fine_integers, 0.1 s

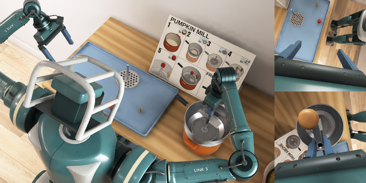R 460 -289 232, 0 1 -100, -99 17 0, 20. L 322 332 286, 4 -50 -87, -100 -8 0, 109. Base. Camera -339 -432 1393, 50 30 -82, 56 -83 3
46048,-28934,23215,-20235,23996,68,1978,32247,33177,28565,20124,-18592,5385,10894,0,0,0

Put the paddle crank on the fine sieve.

46095,-28842,21915,-20248,24005,32,0,32217,33169,28572,20125,-18592,5385,10894,24,0,0
